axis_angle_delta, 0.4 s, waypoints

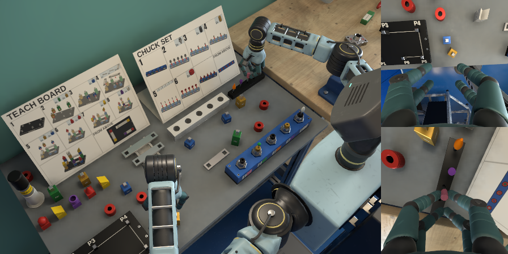R 594 -284 71, 1 0 -100, 96 29 1, 7, tips 18 -12 131, 19 12 131, -19 4 130, -19 -7 130. L 308 361 190, -1 0 -100, -6 -100 0, 44, tips 19 30 131, 19 -30 131, -19 -29 131, -19 30 131. Base. Camera -25 554 1119, 44 -37 -82, -64 -77 0

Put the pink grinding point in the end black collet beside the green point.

right position: -3.0 3.3 6.7; gripper: 0.0; thumb: 0.0 0.9 -0.4; index: 0.0 -1.4 -0.6; middle: 0.0 -1.3 -0.6; ring: 0.0 1.2 -0.6
left position: 0.0 0.0 0.0; thumb: 0.0 0.1 0.0; index: 0.0 0.0 0.0; middle: 0.0 0.0 0.0; ring: 0.0 0.0 0.0
base: 0.0 0.0 0.0
